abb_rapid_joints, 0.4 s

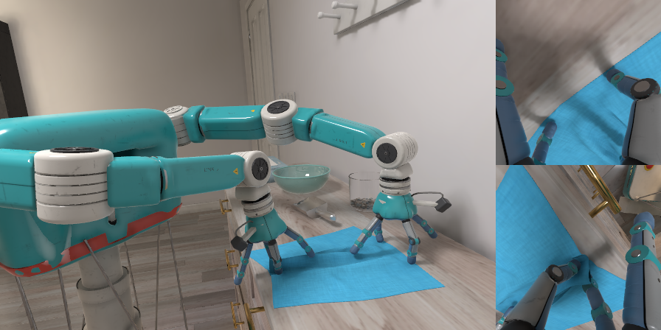R joints 91 4 -80 66 82 -73 -57, 450 131 875, 13 15 -98, -75 66 0, 0, tips 0 -6 125, 84 0 118, 0 7 125, -75 0 122. L joints 87 36 -101 35 -66 76 -29, 632 320 872, 0 1 -100, 75 -66 -1, 90, tips 0 52 123, 96 0 109, 0 -51 123, -95 0 109. Torso joints 417. Camera 788 -381 1215, -59 78 -20, 80 59 -9
T_ROB_R: MoveAbsJ [91.0,3.6,-79.7,66.4,81.5,-72.5,-56.8], vmax, fine, tool0;
T_ROB_R: g_MoveTo 0.0;
T_ROB_R: Set_thumb [0.0,-5.6,125.2];
T_ROB_R: Set_index [83.6,0.0,118.5];
T_ROB_R: Set_middle [0.0,6.9,124.9];
T_ROB_R: Set_ring [-75.1,0.0,121.9];
T_ROB_L: MoveAbsJ [87.5,36.3,-100.6,35.0,-65.7,75.7,-29.1], vmax, fine, tool0;
T_ROB_L: g_MoveTo 89.6;
T_ROB_L: Set_thumb [0.0,51.9,123.1];
T_ROB_L: Set_index [95.7,0.0,108.6];
T_ROB_L: Set_middle [0.0,-51.1,123.0];
T_ROB_L: Set_ring [-95.3,0.0,109.3];
Set_torso [416.6];

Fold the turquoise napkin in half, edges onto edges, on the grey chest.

T_ROB_R: MoveAbsJ [90.8,3.4,-79.9,66.2,81.5,-72.4,-56.9], vmax, fine, tool0;
T_ROB_R: Set_thumb [0.0,13.8,113.3];
T_ROB_R: Set_index [84.5,0.0,118.2];
T_ROB_R: Set_middle [0.0,-18.0,108.2];
T_ROB_R: Set_ring [-75.2,0.0,121.4];
T_ROB_L: MoveAbsJ [87.1,36.3,-100.6,35.2,-65.7,75.5,-29.1], vmax, fine, tool0;
T_ROB_L: g_MoveTo 0.0;
T_ROB_L: Set_thumb [0.0,9.1,110.8];
T_ROB_L: Set_index [89.2,0.0,114.0];
T_ROB_L: Set_middle [0.0,6.4,102.6];
T_ROB_L: Set_ring [-89.4,0.0,114.2];
